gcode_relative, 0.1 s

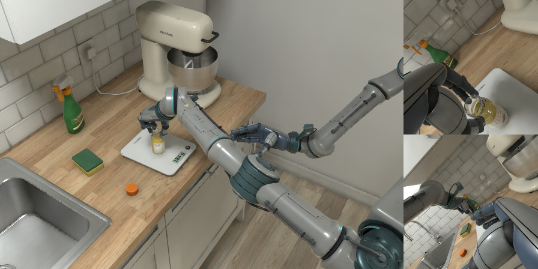R 521 95 177, 22 97 -9, 97 -21 8, 87, tips 15 -4 122, 21 99 121, 4 99 123, -12 99 119, -28 97 101. L 801 211 113, 7 1 -100, -99 -14 -7, 29, tips 15 -23 122, 25 -68 123, 7 -66 123, -7 -29 64, -17 -30 56. Camera -21 738 945, 56 -50 -66, -66 -75 0

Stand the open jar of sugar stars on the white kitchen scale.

T1 G91 G1 X0.0 Y0.0 Z0.0 A0.0 B0.0 C0.0 S87.3
T2 G91 G1 X-2.6 Y0.7 Z11.0 A0.0 B0.0 C0.0 S49.1
T2 M100 (thumb) -0.1 9.2 0.0
T2 M100 (index) 0.0 -10.1 0.0
T2 M100 (middle) 0.2 -13.1 0.0
T2 M100 (ring) 0.4 0.0 3.2
T2 M100 (little) -1.8 -1.0 3.9
